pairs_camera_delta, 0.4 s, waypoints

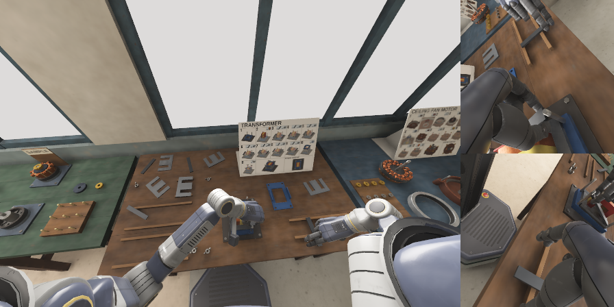R 366 345 611, 1 67 74, -99 10 -8, 96, tips 15 -12 123, 24 105 124, 7 106 126, -10 40 66, -21 39 59. L 91 286 630, 3 65 76, -99 10 -5, 6, tips 16 -33 124, 16 -62 126, 7 -45 62, -10 -43 56, -22 -42 51. Base. Camera 1541, 0 -65 -76

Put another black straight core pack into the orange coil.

R: position x=+0 y=+0 z=+0 thumb thumb_x=+0 thumb_y=+0 thumb_z=+0 index index_x=+0 index_y=+0 index_z=+0 middle middle_x=+0 middle_y=+0 middle_z=+0 ring ring_x=+0 ring_y=+0 ring_z=-1 little little_x=+0 little_y=+0 little_z=+0 | L: position x=+1 y=+4 z=+5 grip=-6 thumb thumb_x=+1 thumb_y=-11 thumb_z=-3 index index_x=+2 index_y=+13 index_z=-4 middle middle_x=+0 middle_y=+0 middle_z=+1 ring ring_x=+0 ring_y=+0 ring_z=+0 little little_x=+0 little_y=+0 little_z=+0 | base forward=+0 left=+0 turn_left=+0.0
